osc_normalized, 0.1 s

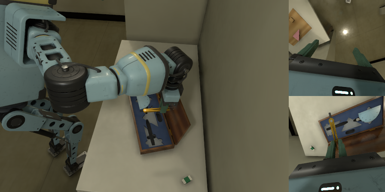R 238 -653 173, -11 7 -99, 65 76 -2, 11. L 468 -5 305, 0 0 -100, 0 100 0, 110. Base. Camera -164 -944 803, 48 45 -76, 69 -72 0

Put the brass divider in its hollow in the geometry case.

[-0.073, 0.021, -0.034, -0.003, -0.001, -0.200, 0.84, 0.000, 0.000, 0.000, 0.000, 0.000, 0.000, -1.00, 0.000, 0.000, 0.000]
